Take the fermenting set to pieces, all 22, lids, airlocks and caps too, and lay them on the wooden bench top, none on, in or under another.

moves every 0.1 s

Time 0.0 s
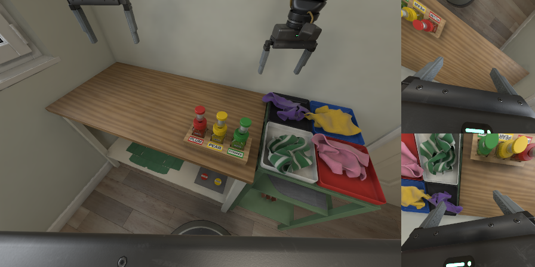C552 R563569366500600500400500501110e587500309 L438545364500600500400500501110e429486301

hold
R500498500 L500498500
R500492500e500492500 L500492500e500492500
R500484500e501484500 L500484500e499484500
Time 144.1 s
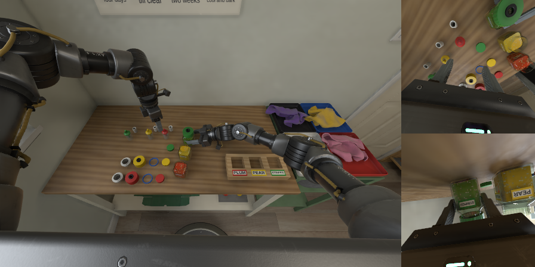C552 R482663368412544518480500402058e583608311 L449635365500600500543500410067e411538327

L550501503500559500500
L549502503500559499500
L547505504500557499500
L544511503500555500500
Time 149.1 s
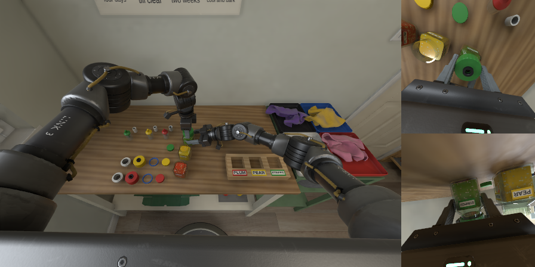C552 R482663368412544518480500402058e583608311 L482653368500600500491500600056e439561331

L500499499500441500500e499502500
L500499499500441500500e501501501
L500500500500441500500e501498499
L500500500500445500500
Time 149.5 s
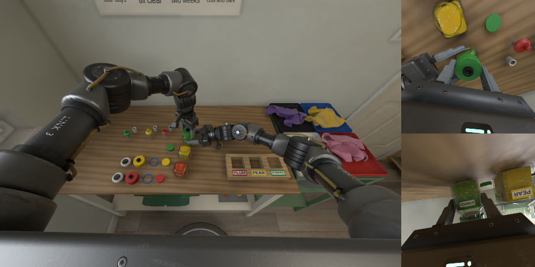C552 R482663368412544518480500402058e583608311 L482653368500600501427500568056e439561331

L500500500500452500500e501503500
L500500500500465500515
L500500500500482500508
hold
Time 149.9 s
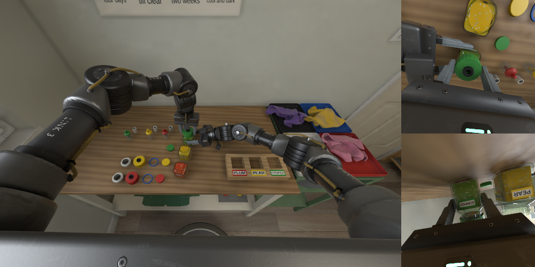C552 R482664368412544518480500402058e583608311 L482653368500600501401500514064e439562331

L500500499
hold
hold
hold
L500500500500516500500
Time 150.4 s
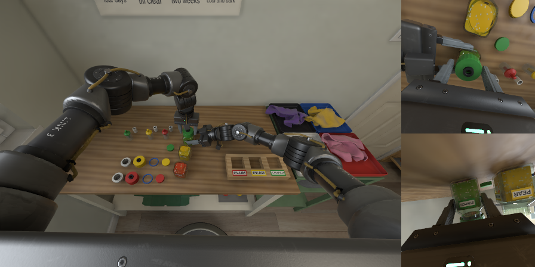C552 R482664368412544518480500402058e583608311 L482653368500600500401500515064e439562331

L500500500500532500500
L500499500500546500500
L500499500500553500500
L500500500500556500500e503486499
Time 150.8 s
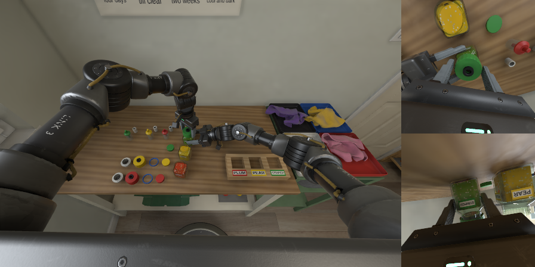C552 R482664368412544518480500402058e583608311 L482653368500600500431500573064e440559331

L500500500500557500500
L500499500500557500500
L500499500500557500500
L500500499500556500500
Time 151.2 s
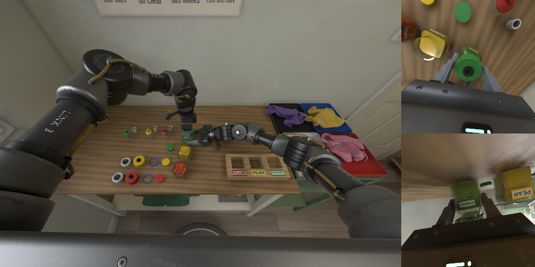C552 R482664368412544518480500402058e583608311 L482653368500600500504500600064e442554331

L500500500500557500500
L500500500500557500500e501498500
L500499500500556500500e499502500
L499500500500557500500e499502500
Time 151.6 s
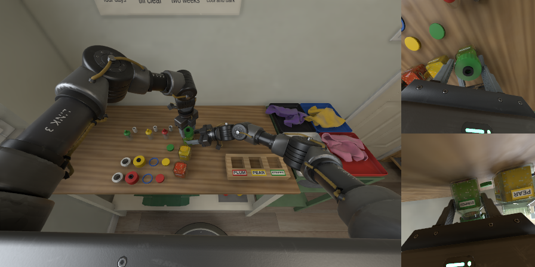C552 R482663368412544518480500402058e583608311 L482652368500600500574500567064e442552331

L500500500500557500500e501500500
L500500500500558500500e501500500
L500500500500557500500e501499500
L500499500500557500500e501499500
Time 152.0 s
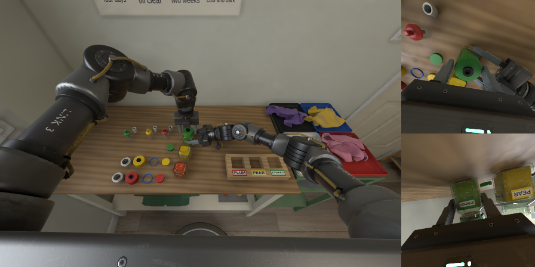C552 R482663368412544518480500402058e583608311 L482652368500600500600500493064e443551331

L500500499500557500500e501499500
L500500500500557500500e502498500
L500500500500556500500e500499501
L500499500500550500500e499500501
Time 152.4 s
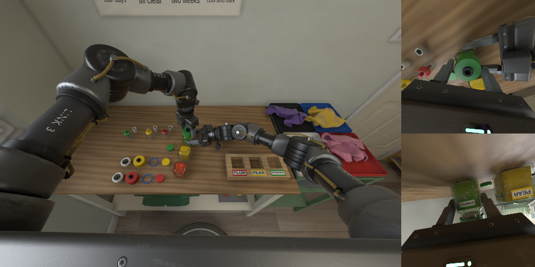C552 R482663368412544518480500402058e583608311 L482653368500600500565500424064e444551331

L500500500500542500500e498503501
L499500500500525500500
L500500500500510500500
hold
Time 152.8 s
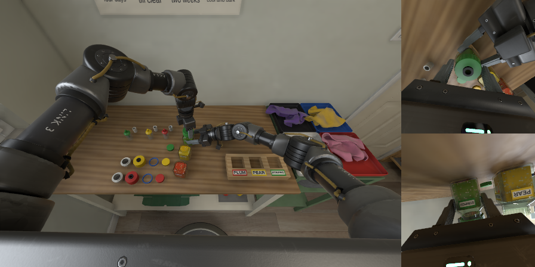C552 R482663368412544518480500402058e583608311 L482652368500600500539500408064e443551331

L501500500500500500483
L500500500
hold
hold
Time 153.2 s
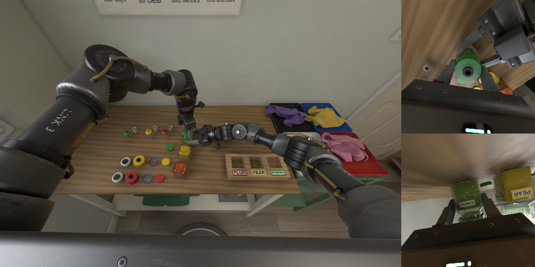C552 R482663368412544518480500402058e583608311 L482652368500600500540500408056e443551331

L500500499500497500500
L500500499500484500500
L500500499500469500500
L500500499500455500500
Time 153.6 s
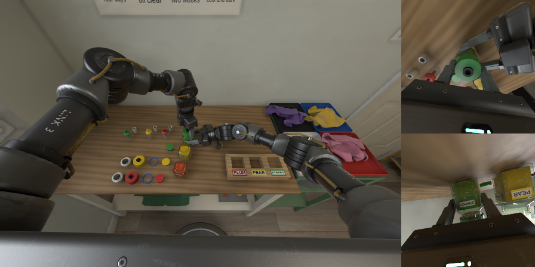C552 R482663368412544518480500402058e583608311 L482652368500600500564500423055e443553331

L500500500500447499500
L500500500500444499500
L500500500500443500500
L500500499500444500500
